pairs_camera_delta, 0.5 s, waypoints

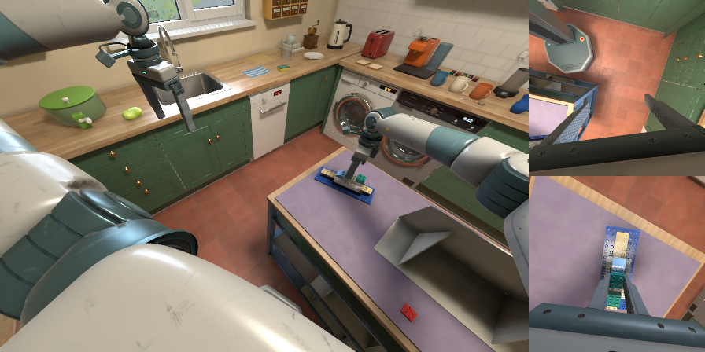R 368 -14 759, 0 63 77, 55 -65 53, 30. L -288 -179 569, 0 63 77, -86 -39 32, 128. Base. Camera 1532, 0 -63 -78

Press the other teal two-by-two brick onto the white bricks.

R: position x=-1 y=-1 z=-3 rotation rx=-0.2 ry=-0.1 rz=+0.1 grip=-30 | L: position x=+0 y=-1 z=+0 rotation rx=+0.0 ry=+0.0 rz=+0.0 | base forward=+0 left=+0 turn_left=+0.0
